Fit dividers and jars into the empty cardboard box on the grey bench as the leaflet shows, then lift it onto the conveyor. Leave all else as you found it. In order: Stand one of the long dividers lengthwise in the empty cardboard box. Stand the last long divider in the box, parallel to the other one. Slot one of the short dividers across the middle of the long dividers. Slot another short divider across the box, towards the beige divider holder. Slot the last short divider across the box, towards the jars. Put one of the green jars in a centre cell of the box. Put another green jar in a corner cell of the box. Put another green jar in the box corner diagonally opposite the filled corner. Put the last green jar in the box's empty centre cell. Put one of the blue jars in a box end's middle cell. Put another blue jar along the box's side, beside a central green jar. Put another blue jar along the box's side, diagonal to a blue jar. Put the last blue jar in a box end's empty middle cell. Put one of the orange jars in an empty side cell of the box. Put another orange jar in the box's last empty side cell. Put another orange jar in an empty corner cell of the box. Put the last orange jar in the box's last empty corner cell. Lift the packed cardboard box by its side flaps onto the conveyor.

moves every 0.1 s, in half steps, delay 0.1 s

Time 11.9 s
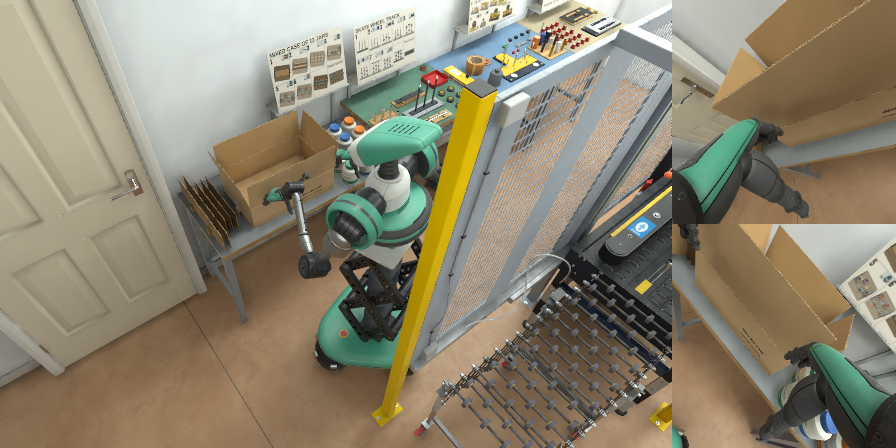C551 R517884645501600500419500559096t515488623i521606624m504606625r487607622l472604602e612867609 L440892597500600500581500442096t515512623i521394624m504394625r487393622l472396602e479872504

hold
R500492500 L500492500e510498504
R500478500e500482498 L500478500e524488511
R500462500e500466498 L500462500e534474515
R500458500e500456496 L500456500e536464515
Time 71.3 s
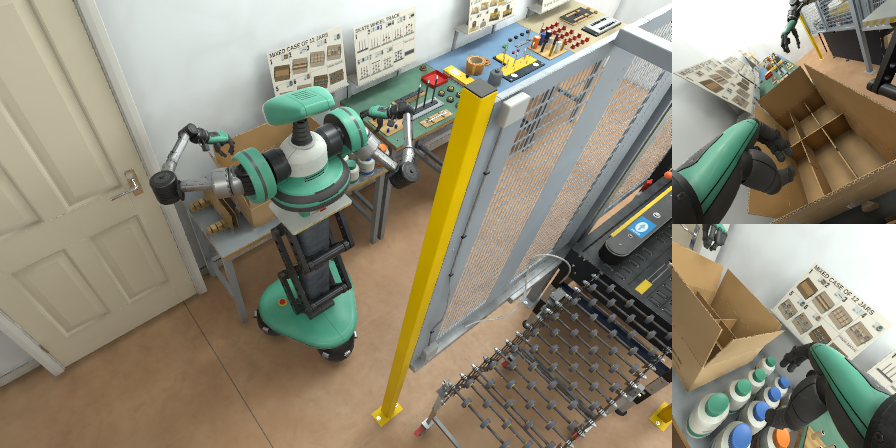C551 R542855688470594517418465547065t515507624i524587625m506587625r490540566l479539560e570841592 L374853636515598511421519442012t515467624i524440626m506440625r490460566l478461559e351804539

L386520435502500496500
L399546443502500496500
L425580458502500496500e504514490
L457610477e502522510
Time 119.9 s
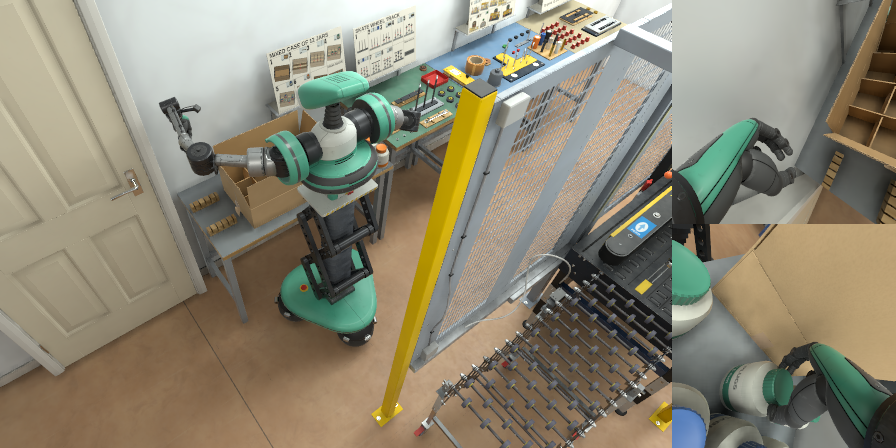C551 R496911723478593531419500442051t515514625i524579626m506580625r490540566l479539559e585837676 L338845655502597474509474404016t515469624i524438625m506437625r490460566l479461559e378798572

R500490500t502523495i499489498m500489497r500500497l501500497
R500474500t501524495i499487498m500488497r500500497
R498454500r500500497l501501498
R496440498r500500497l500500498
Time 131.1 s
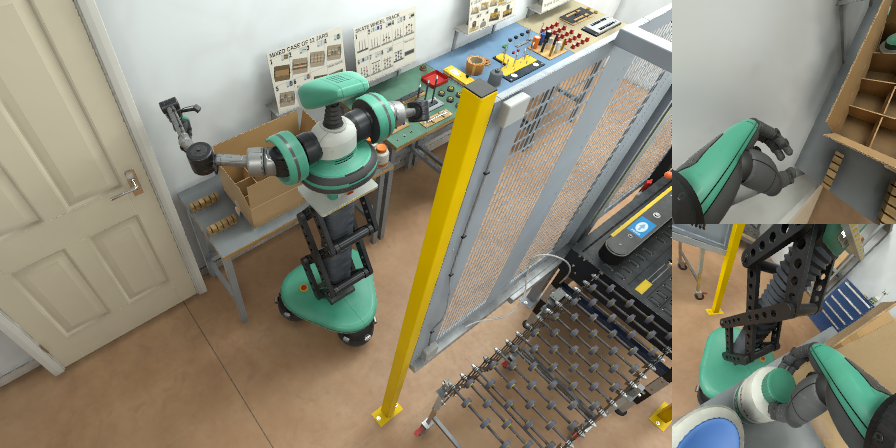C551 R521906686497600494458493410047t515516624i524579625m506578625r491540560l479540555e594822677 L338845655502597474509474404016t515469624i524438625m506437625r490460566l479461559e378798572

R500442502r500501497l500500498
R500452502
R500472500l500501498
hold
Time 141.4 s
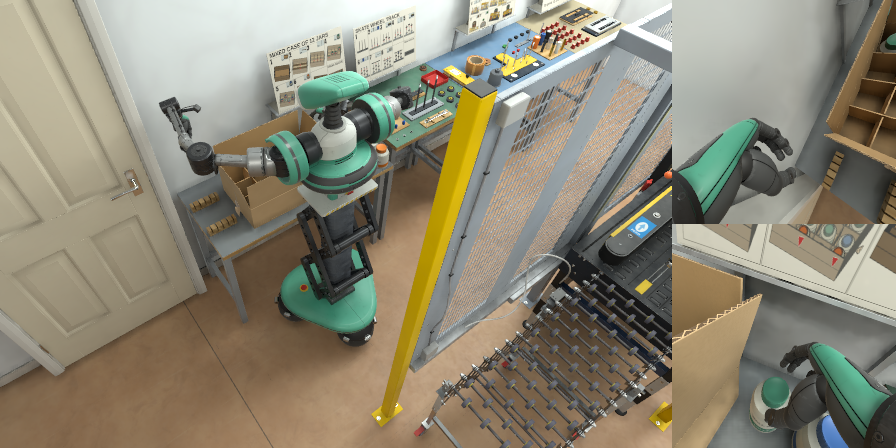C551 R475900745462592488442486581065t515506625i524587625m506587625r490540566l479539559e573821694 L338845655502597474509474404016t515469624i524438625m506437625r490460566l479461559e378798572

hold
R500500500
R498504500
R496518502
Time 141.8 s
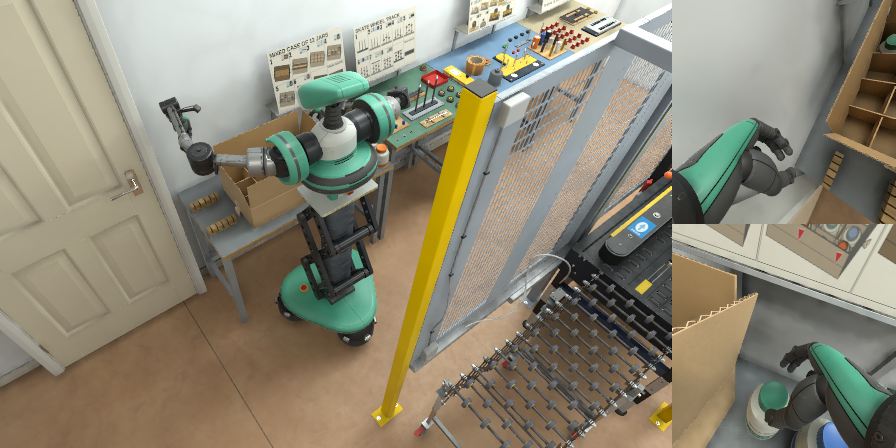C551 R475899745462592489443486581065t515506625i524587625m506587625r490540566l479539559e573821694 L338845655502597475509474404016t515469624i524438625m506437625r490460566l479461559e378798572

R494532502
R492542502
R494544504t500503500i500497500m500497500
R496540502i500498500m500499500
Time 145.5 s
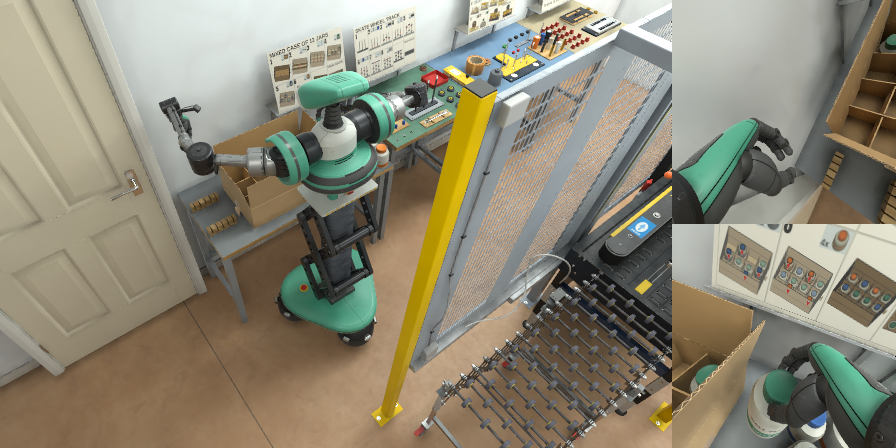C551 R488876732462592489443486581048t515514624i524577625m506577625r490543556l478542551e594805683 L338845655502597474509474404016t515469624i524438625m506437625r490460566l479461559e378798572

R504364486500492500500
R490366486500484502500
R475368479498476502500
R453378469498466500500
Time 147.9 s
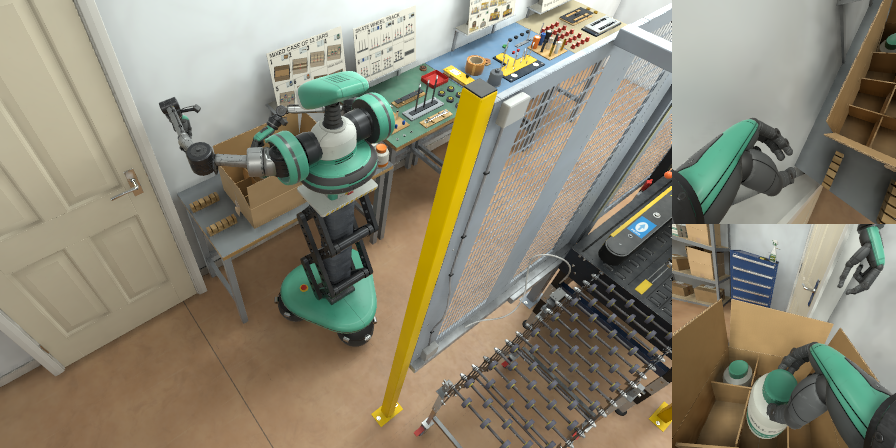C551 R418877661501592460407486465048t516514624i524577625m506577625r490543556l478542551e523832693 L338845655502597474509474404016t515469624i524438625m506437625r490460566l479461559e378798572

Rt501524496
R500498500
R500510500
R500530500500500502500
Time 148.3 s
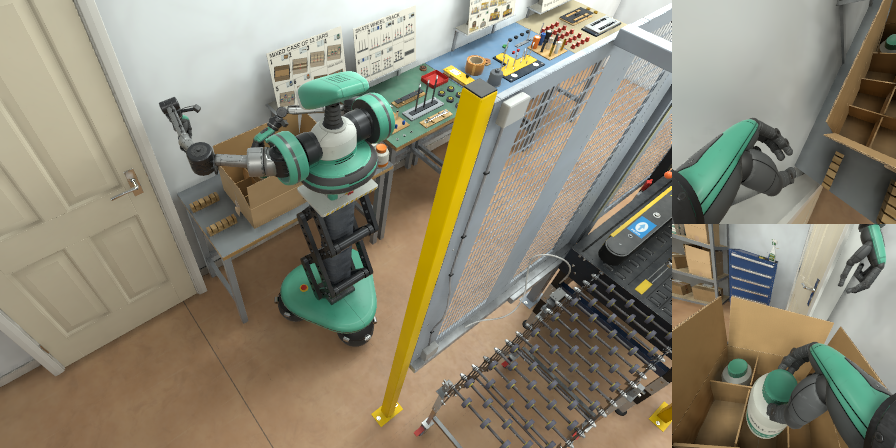C551 R418877661501592461407486466048t516514624i524577625m506577625r490543556l478542551e523833693 L338845655502597475509474404016t515469624i524438625m506437625r490460566l479461559e378798572

R502556500
R502576500502500502500
R502588500
R502594500
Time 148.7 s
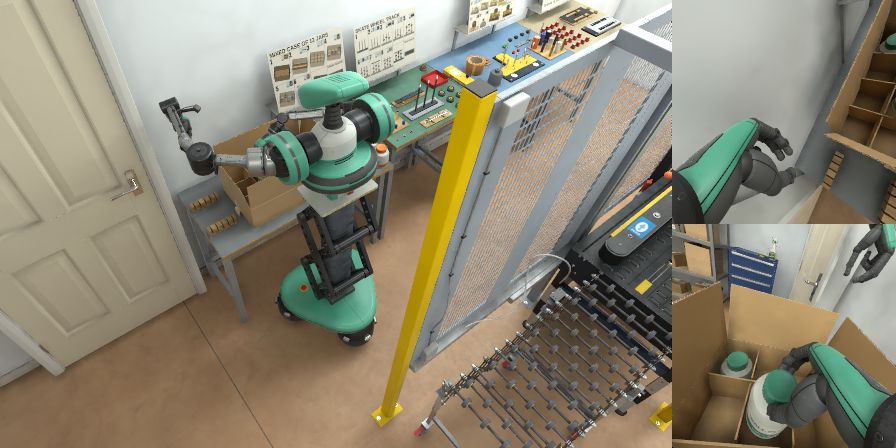C551 R418890661499592461407485466048t516514624i524577625m506576625r490543556l478542551e523839688 L338845655502597474509474404016t515469624i524438625m506437625r490460566l479461559e378798572

R502586500
R500568500e485520476
R500548500e486510484
R500532500e490508490
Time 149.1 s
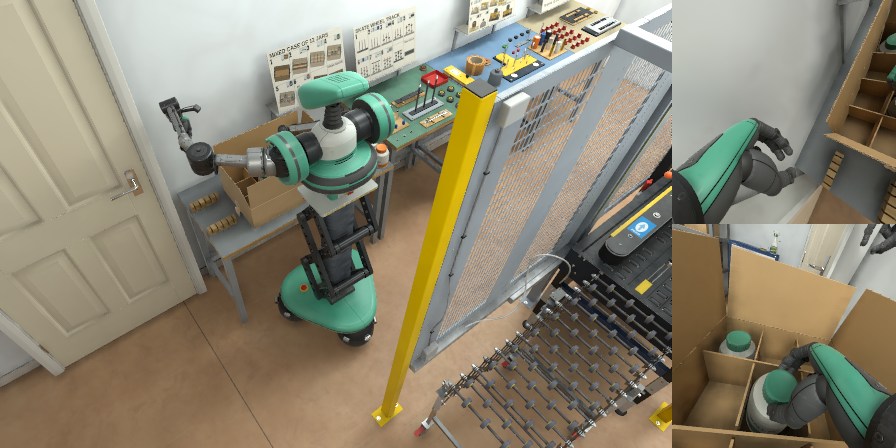C551 R418906661499592461407485466048t516514624i524577625m506576625r490543556l478542551e520844683 L338845655502597474509474404016t515469624i524438625m506437625r490460566l479461559e378797572

R502518498
R500506500
Rt500525495
hold
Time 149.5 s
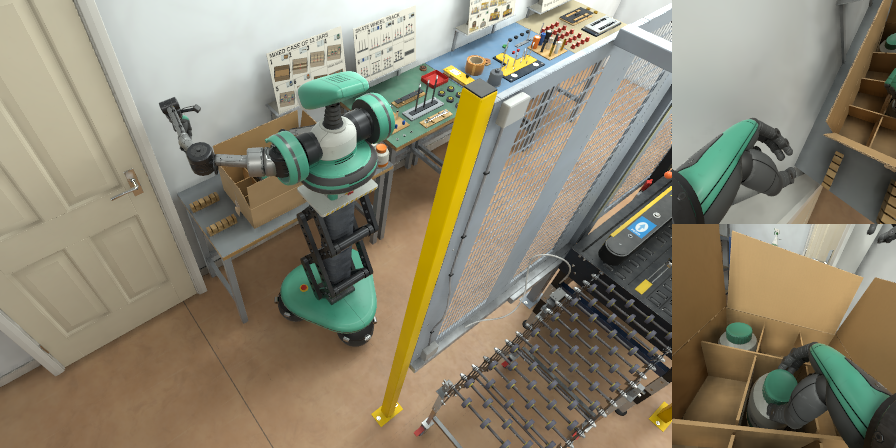C551 R418910661499592461407485466048t516514624i524577625m506577625r490543556l478542551e519845682 L338845655502597475509474404016t515469624i524438625m506437625r490460566l479461559e378798572

hold
Rt500513498i499494499m500494498
Rt501500500i500499500m500499500
Rt500499500i500501500m500501500
R502500500t500499500i500502500m500502500
Rt500499500i500502500m500502500
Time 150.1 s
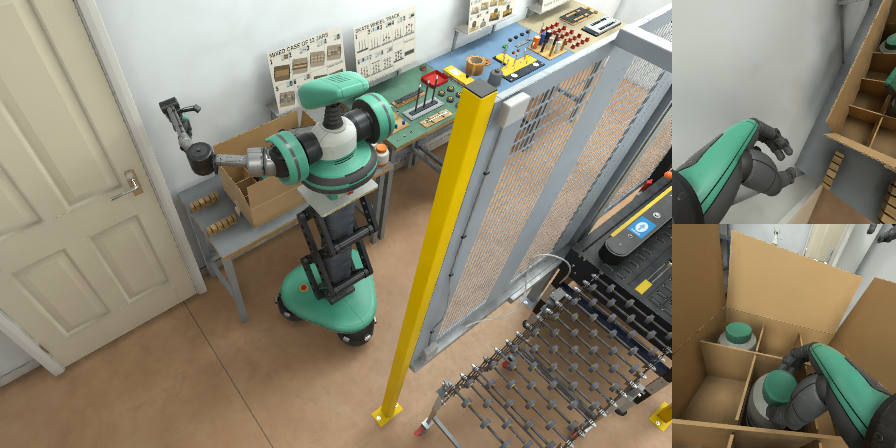C551 R418910661499592461407485466053t516511624i524579625m506579625r490543556l478542551e519845682 L338845655502597474509474404016t515469624i524438625m506437625r490460566l479461559e378798572

Rt500498500i500503500m500503500
R500500500t500496500i500505500m500506500r500498504l500499501
Rt499498500i500504500m500505500l501497503
Rt499500500m500503500r500498507l501498505
Rl500499503
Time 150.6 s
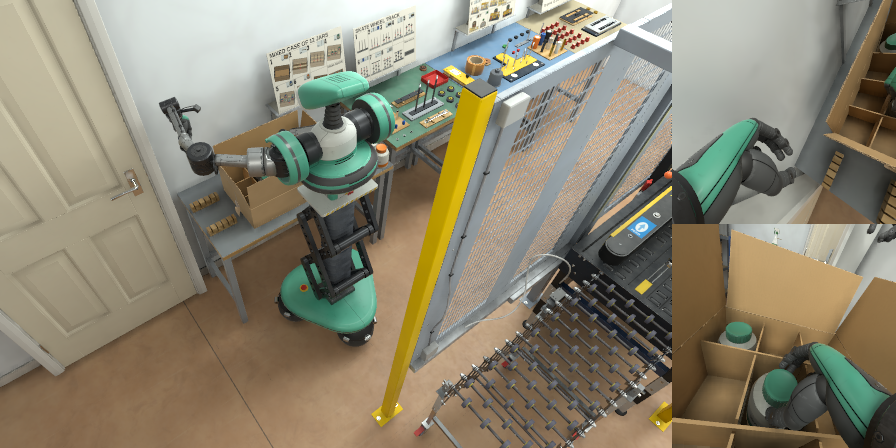C551 R418910661499592461407485466060t515509624i524584625m506584625r490541561l479539555e519845682 L338845655502597474509474404016t515469624i524438625m506437625r490460566l479461559e378798572

R500486500r500499504l500500502
R502462500r500500502l500500502
R512434506r500500502
R526412513r500500502
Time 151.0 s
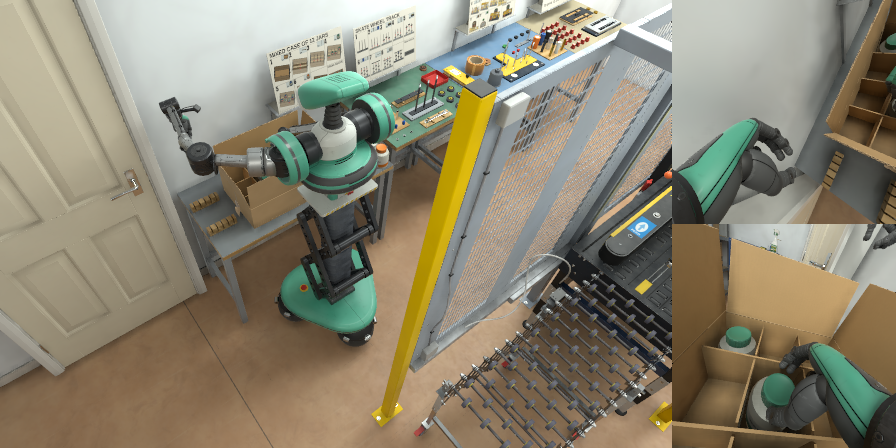C551 R419903661499592461407485466060t515509624i524584625m506584625r490540564l478539557e522843685 L338845655502597475509474404016t515469624i524438625m506437625r490460566l479461559e378798572

R545398523l500500502
R565392530e573454548
R579394538500502498500t500497500i500503500m500503500e587448544
R589400544502506498500e597448537
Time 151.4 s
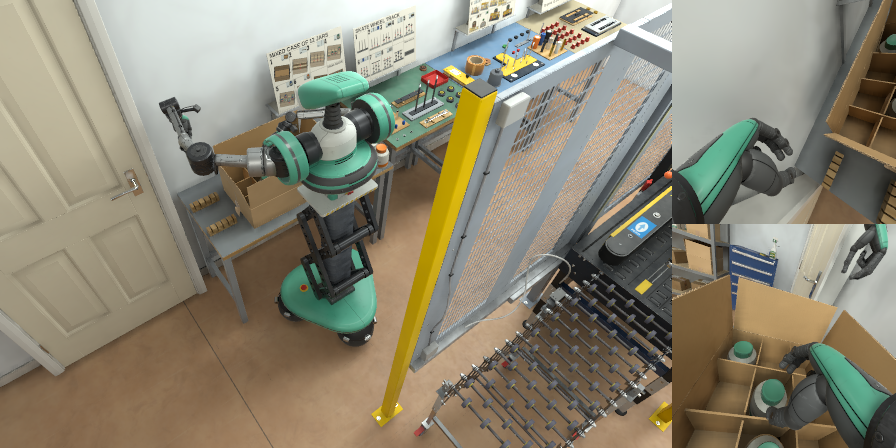C551 R431881668499593462407485466061t515509624i524585625m506585625r490540566l478539559e537834695 L338845655502597475509474404016t515469624i524438625m506437625r490460566l479461559e378798572

R597410551504510498500e607448525
R605422553508514498500e616444513
R609430555512518498500
R615442555514522496500
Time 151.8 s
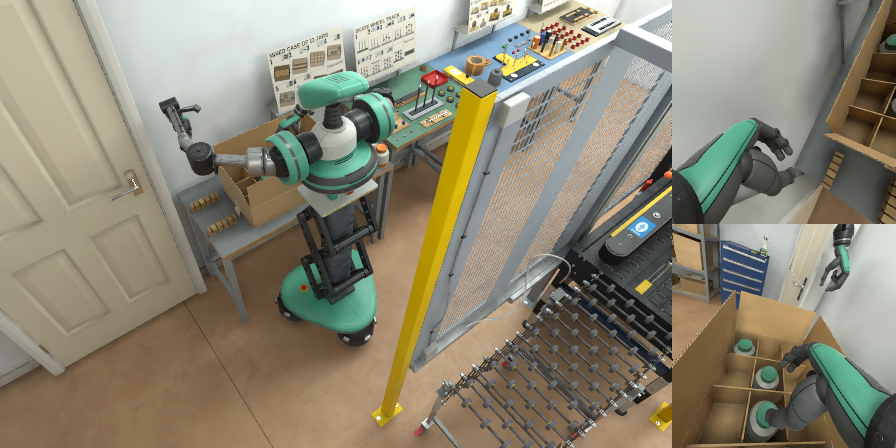C551 R452865679495595469404487475065t515507624i524587625m506587625r490540566l478539559e561822698 L338845655502597475509474404016t515469624i524438625m506437625r490460566l479461559e378798572

R621454557514522494500
R622466561514522494500
R624480563514524494500
R624494563516524494500
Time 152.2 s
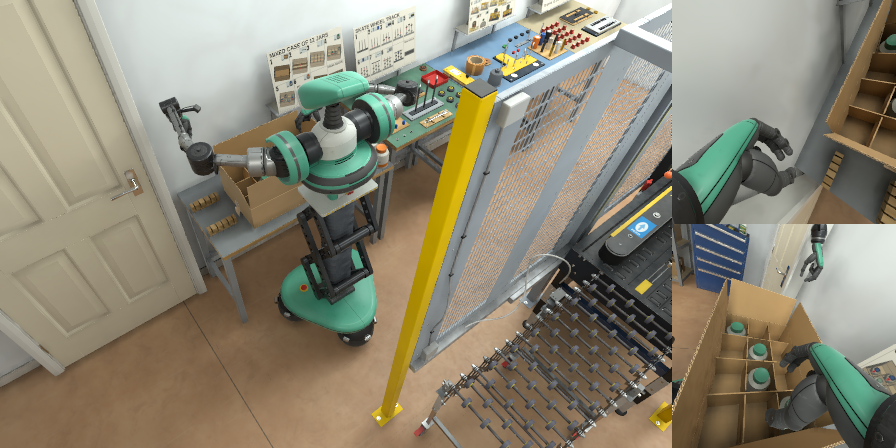C551 R477857691493598481401492491065t515507624i524587625m506587625r490540566l478539559e586808689 L338845655502597475509474404016t515469624i524438625m506437625r490460566l479461559e378798572

R624512561516524492500
R621530559514522490500
R613550557514520492500
R605570555514518492500
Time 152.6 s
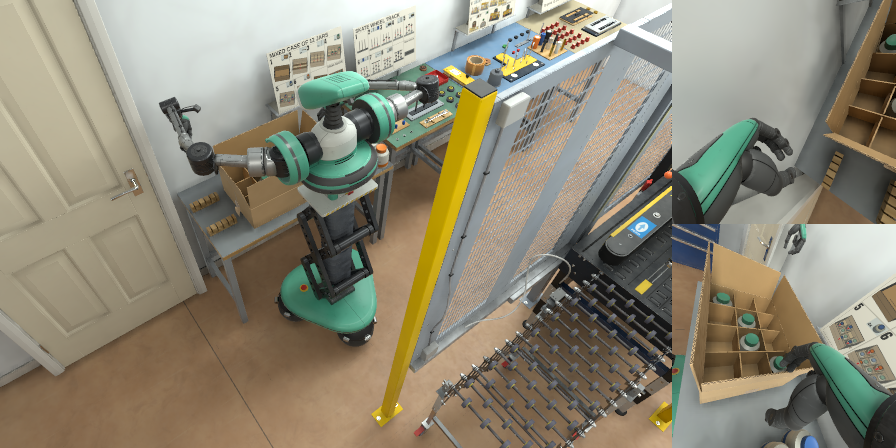C551 R502863704496600493400496507065t515507624i524587625m506587625r490540566l478539559e601794675 L338845655502597475509474404016t515469624i524438625m506437625r490460566l479461559e378798572

R599586551512516492500
R591596546508514494500
R583602540506508496500
R575604534504504496500
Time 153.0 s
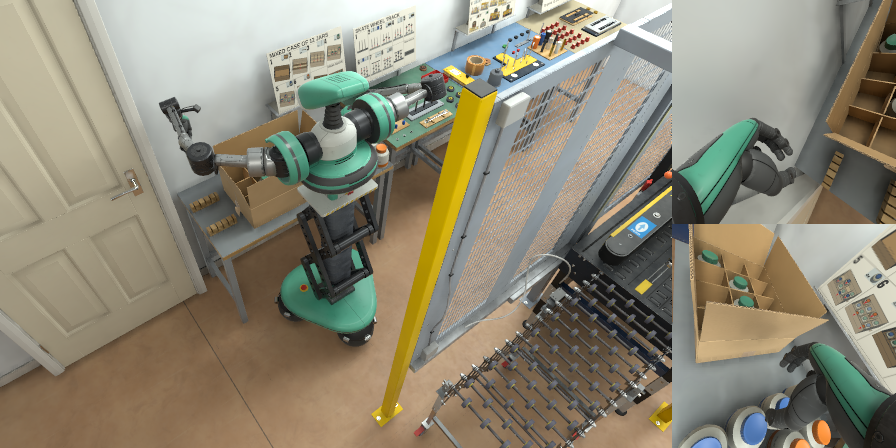C551 R522885715499600500401499516065t515507624i524587625m506587625r490540566l478539559e603791671 L338845655502597475509474404016t515469624i524438625m506437625r490460566l479461559e378798572

R561594528
R542574517
R524548509
hold
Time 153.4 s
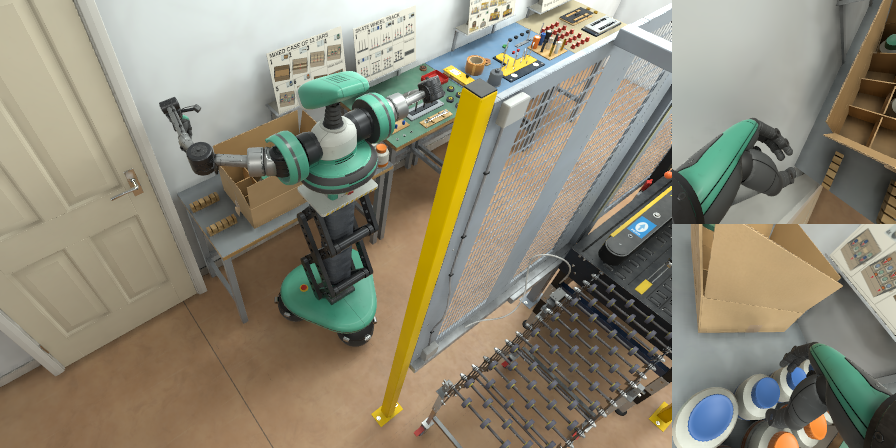C551 R530899718500600500401500516065t515507624i524587625m506587625r490540566l478539559e602796674 L338845655502597474509474404016t515469624i524438625m506437625r490460566l479461559e378798572

R502504502
hold
hold
R496516500
R492534502
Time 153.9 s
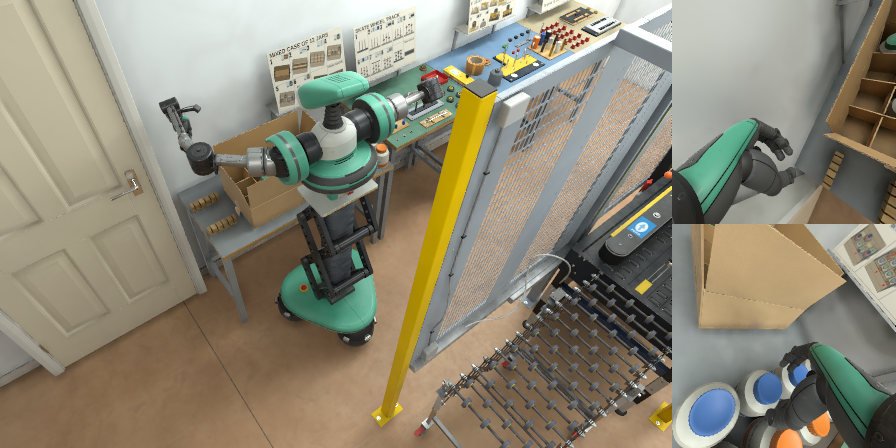C551 R530899719500600500401500517065t515507624i524587625m506587625r490540566l478539559e601797675 L338845655502597475509474404016t515469624i524438625m506437625r490460566l479461559e378798572

R492544502
R494544502t500503500i500497500m500497500
R496538500i500499500m500498500
R498528500t501511500i499495500m500495500r500500498l501500499
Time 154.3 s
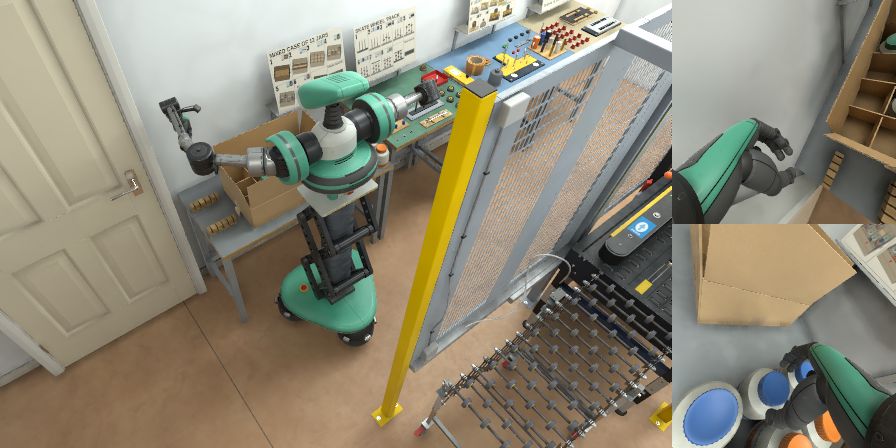C551 R528908719500600500401500516063t515508624i524586625m506586625r490540566l478539559e598803678 L338845655502597474509474404016t515469624i524438625m506437625r490460566l479461559e378798572

R500516500t500501500i500499500m500499500r500500501l501500500
Rt500508500i500495500m500495500r500500499l500500499
Rt500498500i500499500m500499500r500500501l500500501
Rt500501500i500498500m500497500
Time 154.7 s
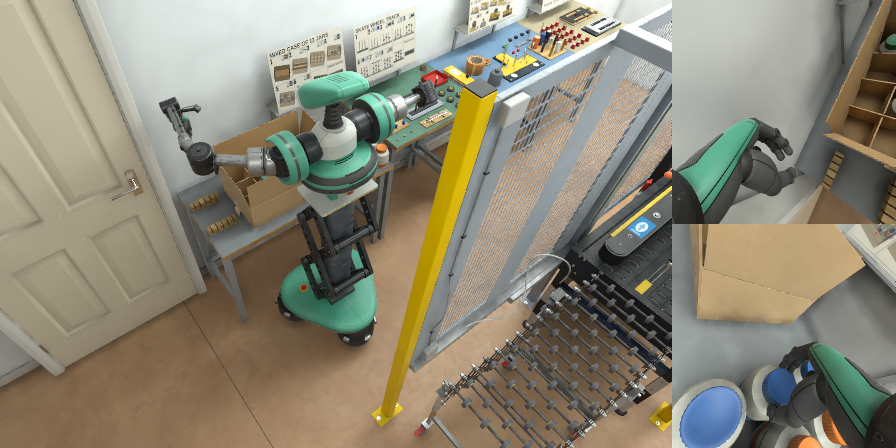C551 R528911719500600500401500517053t515513625i524582625m506581625r490540566l479539559e598804679 L338845655502597474509474404016t515469624i524438625m506437625r490460566l479461559e378798572

Rt500498500i500495500m500495500
hold
Ri500495500m500500499
Rt500506500i500499500m500499500
Rt501515498i499496499m500495499r500500498l500500498
Rt501524496i499491499m500490498r500500497
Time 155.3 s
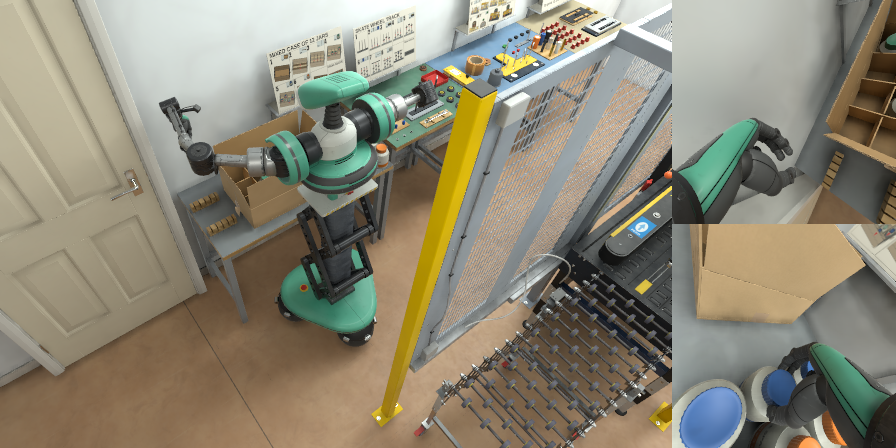C551 R528911719500600500401500517051t515513625i524578626m506579625r490540566l479539560e598804679 L338845655502597474509474404016t515469624i524438625m506437625r490460566l479461559e378798572

Rt502524495i499489498m500489497l501500497
R498496500t501524495i499487498m500487497r500500497
R498482498r500500497l501501497
R498464498
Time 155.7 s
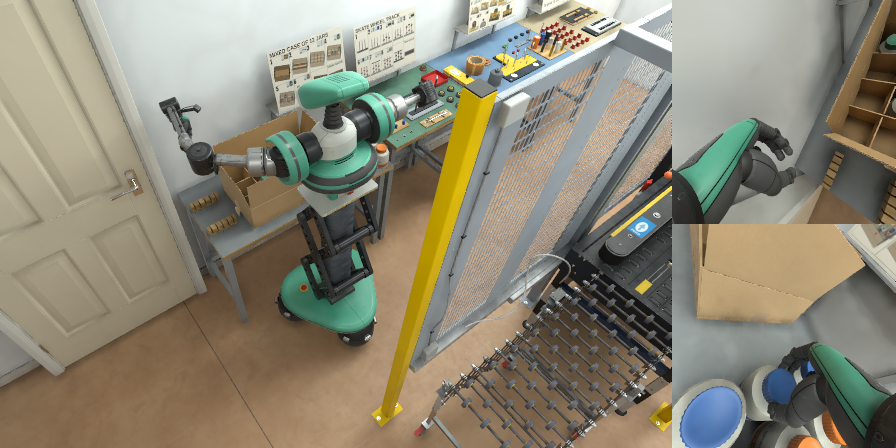C551 R528911719500600500401500517048t515516624i524578625m506578625r490540562l479539556e598804679 L338845655502597474509474404016t515469624i524438625m506437625r490460566l479461559e378798572

R494448496r500500497l500500498
R490438492r500500497l500500498
R490444490
R494456492
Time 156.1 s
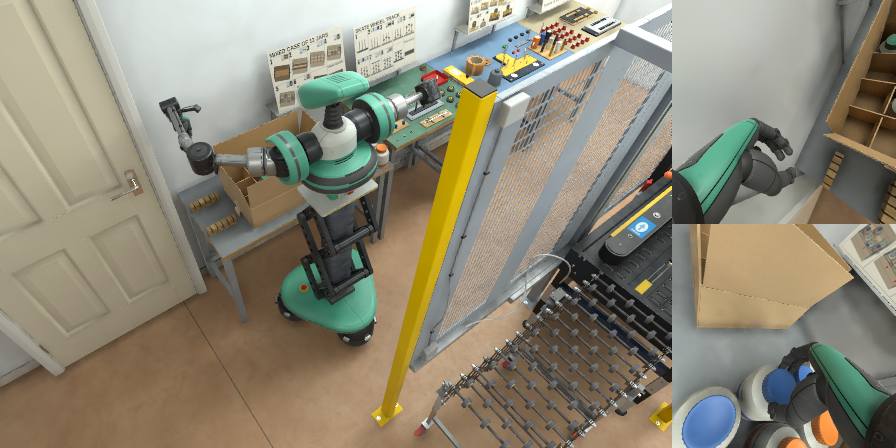C551 R527900718500600500401500517048t515515624i524578625m506578625r491540559l479540553e601797675 L338845655502597474509474404016t515469624i524438625m506437625r490460566l479461559e378798572

R496476496r499501498l500501498
hold
hold
Rr500502499l500501499
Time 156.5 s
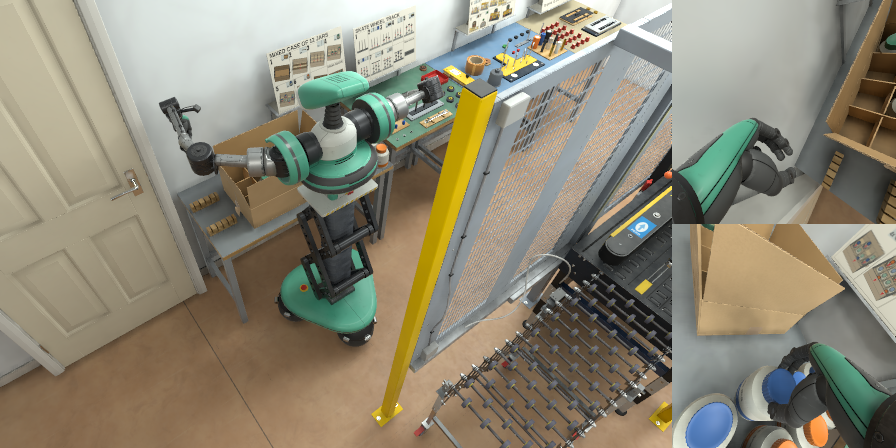C551 R526896717500600500401500517048t515515624i524578625m506578625r490541557l479541551e602796674 L338845655502597474509474404016t515469624i524438625m506437625r490460566l479461559e378798572

R498494500
R494470496
R488438494e513480480
R476404489e519472468
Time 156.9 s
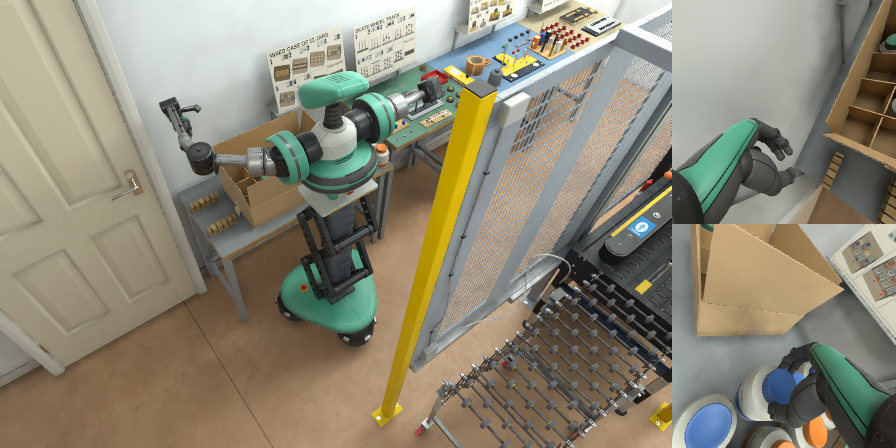C551 R525893717500600500401500516048t515515624i524578625m506578625r490542556l478542551e603794673 L338845655502597474509474404016t515469624i524438625m506437625r490460566l479461559e378798572

R464380485e517468468
R454368481
R449366479498500502500
R443370475
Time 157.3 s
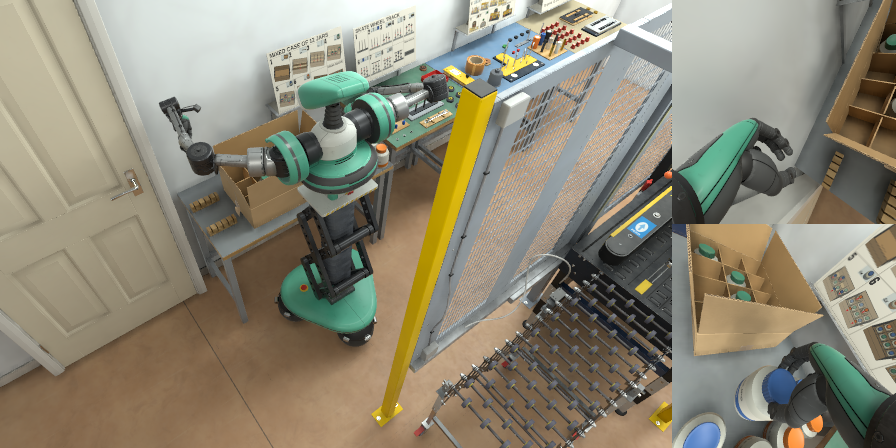C551 R518868714500600501401500517047t515515624i524578625m506578625r490542556l478542551e606787667 L338844655502597475509474404016t515469624i524438625m506437625r490460566l479461559e378797572

R437372472
R429380468
R419388464
R403406453
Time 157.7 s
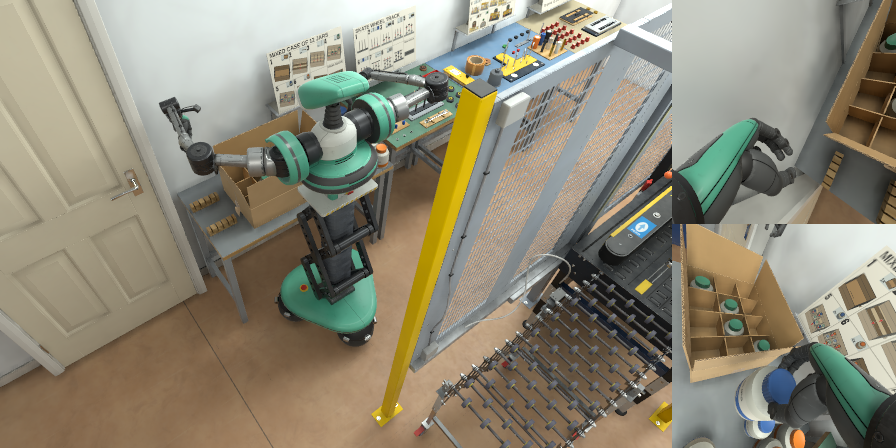C551 R503840706500600500401500517047t515515624i524578625m506578625r490542556l478542551e604789671 L338845655502597474509474404016t515469624i524438625m506437625r490460566l479461559e378798572

R391426445498498500500
R382452437
R378470433e377564601
R376490429e364552587
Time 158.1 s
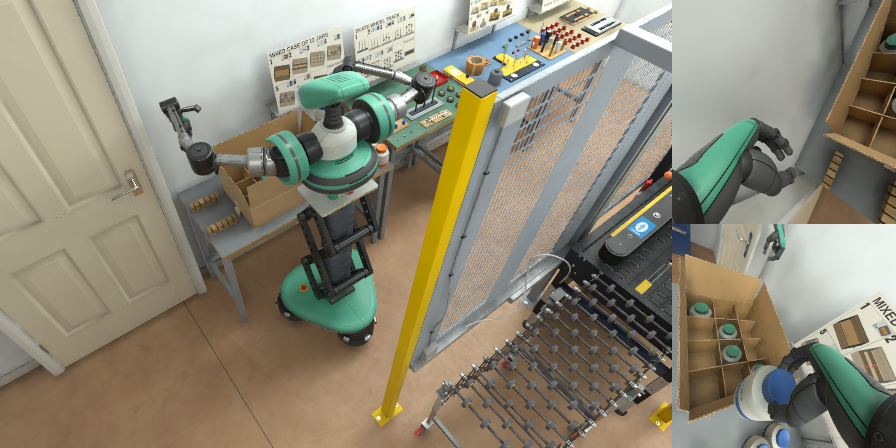C551 R482829696500600500401500516047t515515624i524578625m506578625r490542556l478542551e584803691 L338845655502597474509474404016t515469624i524438625m506437625r490460566l479461559e378798572

R376502427e352540570
R376514425
R378524425502500500500
R382534427t502523495i498487498r500501500
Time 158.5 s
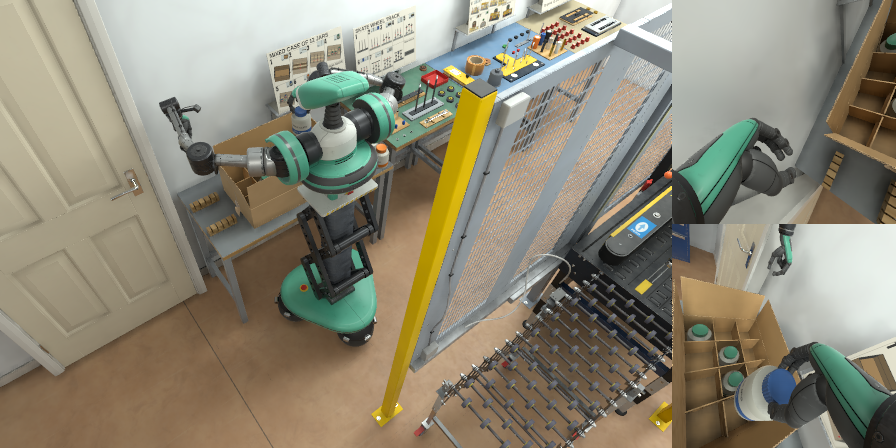C551 R457830681501600499401501517047t515515624i524578625m506578625r490542556l478542551e553811703 L338845655502597474509474404016t515469624i524438625m506437625r490460566l479461559e378798572

R384542427
R386552429500498502500e376522487
R390560431e385522475
R394570435e395526465
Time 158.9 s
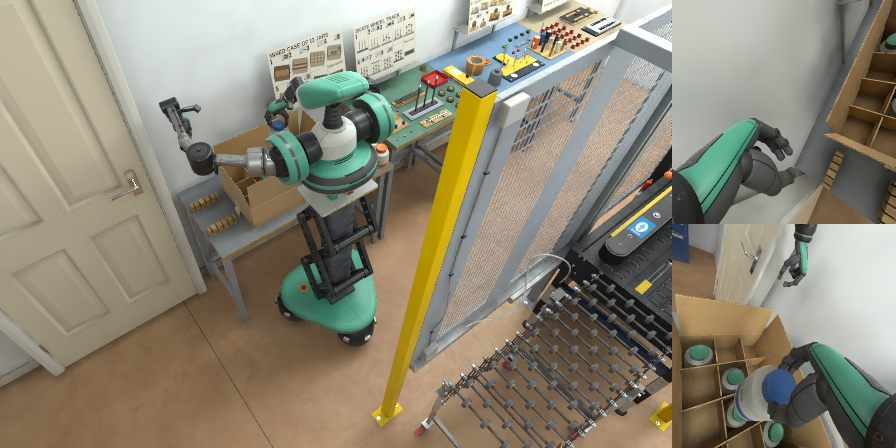C551 R432839666501600500401501516048t516515624i524578625m506578625r490543556l478542551e526815701 L338845655502597474509474404016t515469624i524438625m506437625r490460566l479461559e378798572

R398578437e403530457
R402584439
R405592444
R413598448
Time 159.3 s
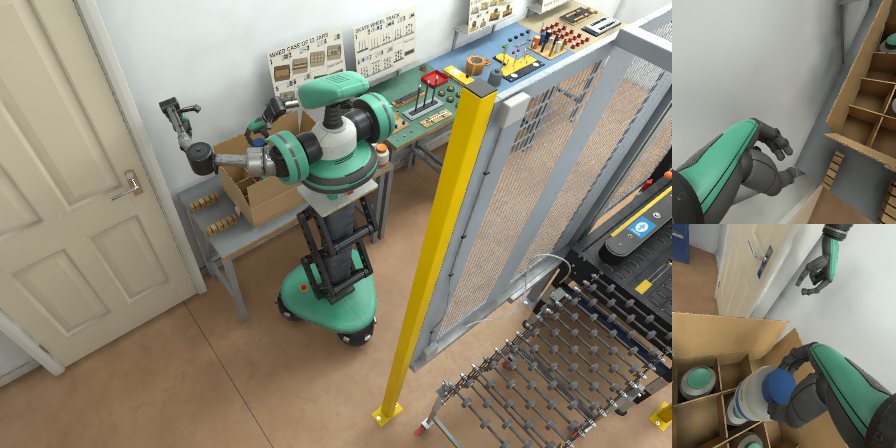C551 R411855653501600500401501516047t516515624i524578625m506578625r490543556l478542551e506822690 L338845655502597474509474404016t515469624i524438625m506437625r490460566l479461559e378798572

R425600456502500502500
R447584469
R468564481
R486536492e492510488
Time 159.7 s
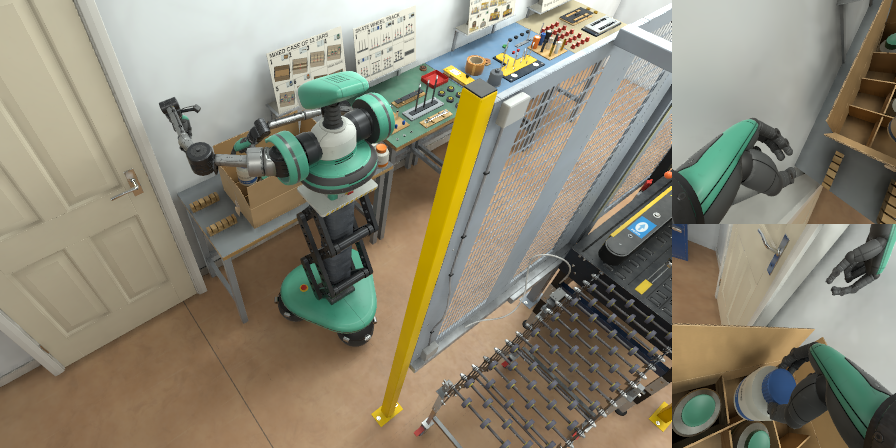C551 R397873645501600500401501517047t516515624i524578625m506578625r490543556l478542551e496828680 L338845655502597474509474404016t515469624i524438625m506437625r490460566l479461559e378798572

hold
hold
hold
hold
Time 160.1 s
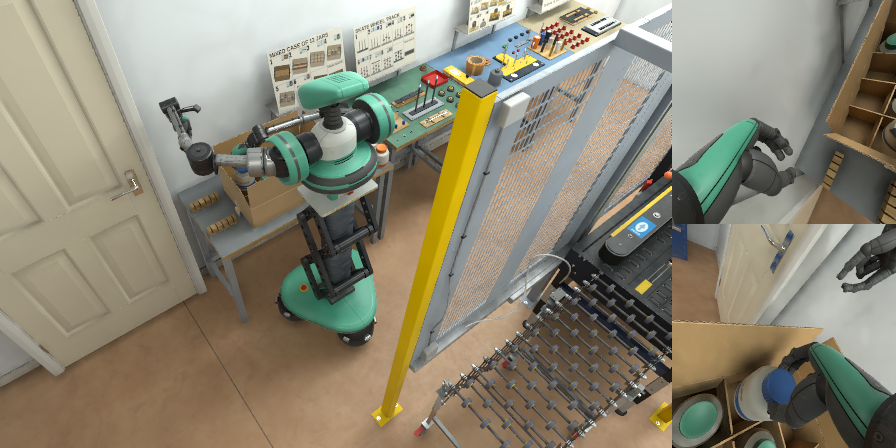C551 R395876644500600500401500517047t516515624i524578625m506578625r490543556l478542551e496828680 L338845655502597474509474404016t515469624i524438625m506437625r490460566l479461559e378798572

hold
R500522500
R500546500502500502500
R502570500
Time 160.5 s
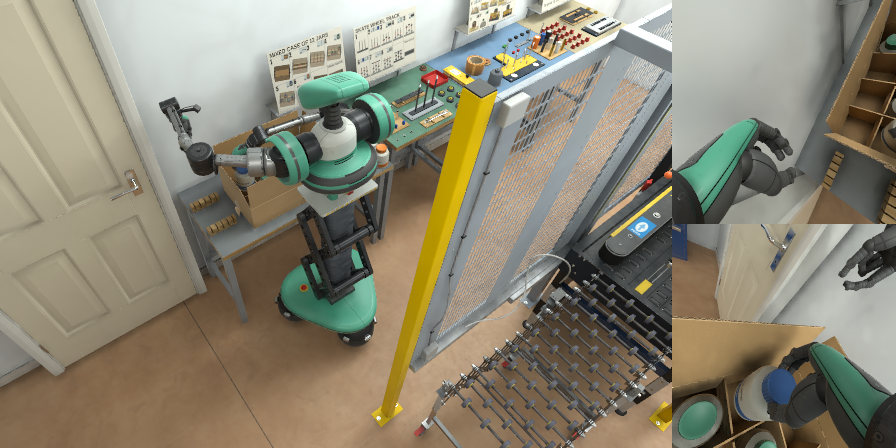C551 R395881644500600501401500517047t516515624i524578625m506578625r490543556l478542551e496830679 L338845655502597475509474404016t515469624i524438625m506437625r490460566l479461559e378798572

R502582500
R502592500e503530476
R502590500e501526476
R502576498
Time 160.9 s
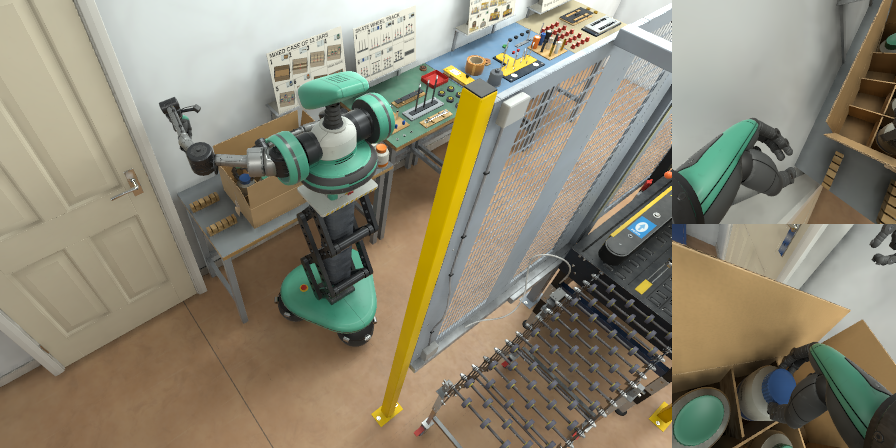C551 R395899644500600501401500517047t516515624i524578625m506578625r490543556l478542551e497836674 L338845655502597475509474404016t515469624i524438625m506437625r490460566l479461559e378797572

R502560498
R500540500
R500526500
R500510500
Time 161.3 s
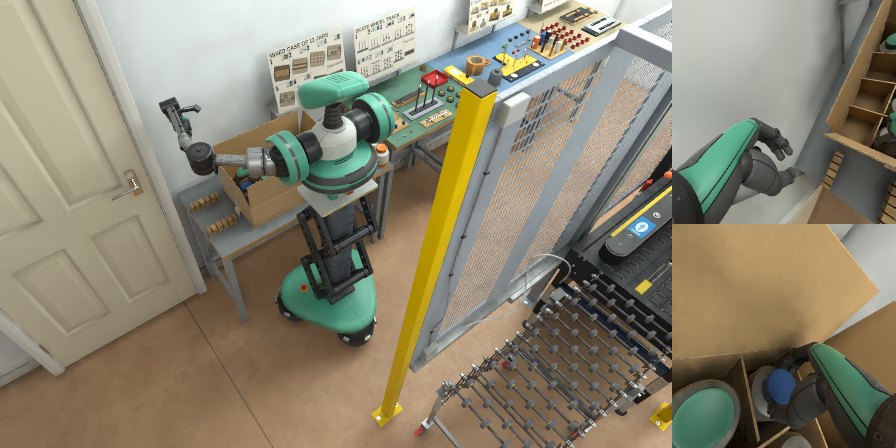C551 R395909644500600501401500517047t516515624i524578625m506578625r490543556l478542551e497840670 L338845655502597474509474404016t515469624i524438625m506437625r490460566l479461559e378798572

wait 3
R502502500t500512498i499494499m500493498
Rt501500500i500500501m500499500
Rt500499500i500501500m500501500
Rt500499500i500502500m500502500
Rt500498500i500502499m500502500
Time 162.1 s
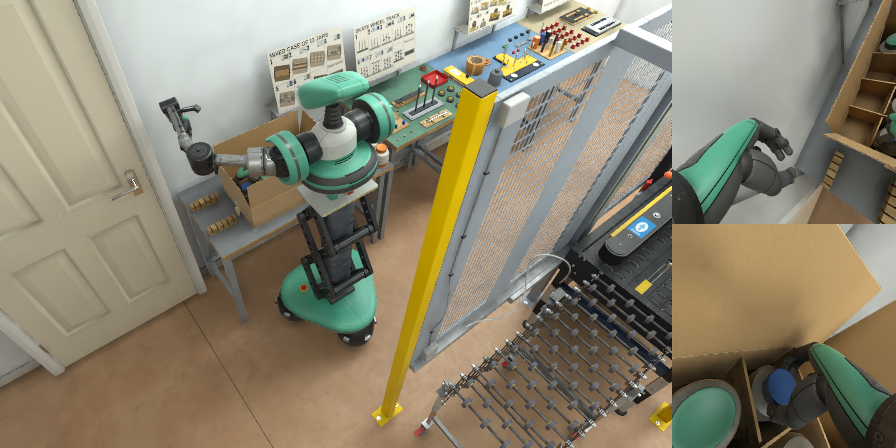C551 R395909644499600501401499517052t516513624i524580626m506579625r490543556l478542551e497840670 L338845655502597474509474404016t515469624i524438625m506437625r490460566l479461559e378798572

Rt500498500i500502500m500502500
R500500500t500496500i500504500m500505500r500498503l500499503
Ri500503500m500504500r500497504
Rt499498500m500502500r500498506l501498506
